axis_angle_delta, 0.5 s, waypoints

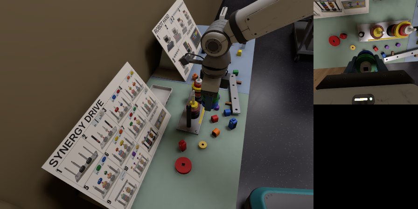R 540 -227 174, 0 0 -100, -29 -96 0, 52. Camera 621 206 638, 15 -66 -73, -99 -9 -12

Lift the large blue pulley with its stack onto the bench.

position: -4.4 6.6 -4.7; rotation: 0.88 0.47 0.07 0.3; gripper: 4.2
